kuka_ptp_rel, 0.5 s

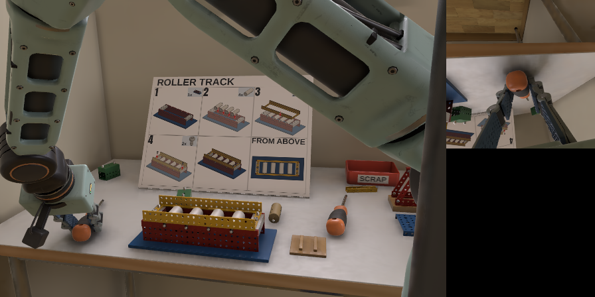R joints -80 48 -35 99 -41 24 -78, 520 399 24, 70 -8 -71, 11 99 -1, 31. Torso joints 254. Base. Camera -208 274 347, 95 -19 -26, -21 -98 -3

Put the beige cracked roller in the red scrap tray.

PTP_REL {A1 0.15, A2 -0.02, A3 0.16, A4 -0.04, A5 0.09, A6 0.01, A7 -0.14}
GRIP(46.5)
